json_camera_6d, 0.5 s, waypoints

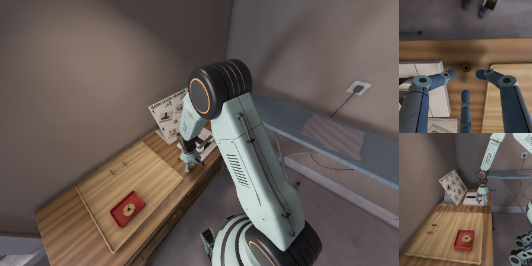R -54 183 781, 0 65 76, -95 24 -21, 45, tips 0 -30 147, 26 15 146, -26 15 146. Base. Camera 790, 0 -66 -75
{"arm": {"position": [-0.054, 0.183, 0.781], "rotation": [0.315, 0.718, -0.621, -0.949, 0.238, -0.206], "gripper": 0.045, "thumb": [0.000, -0.030, 0.147], "index": [0.026, 0.015, 0.146], "middle": [-0.026, 0.015, 0.146]}, "base": [0.000, 0.000, 0.000]}

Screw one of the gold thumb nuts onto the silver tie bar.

{"arm": {"position": [-0.055, 0.227, 0.828], "rotation": [0.333, 0.708, -0.623, -0.943, 0.249, -0.221], "gripper": 0.045, "thumb": [0.000, -0.030, 0.147], "index": [0.026, 0.015, 0.146], "middle": [-0.026, 0.015, 0.146]}, "base": [0.000, 0.000, 0.000]}
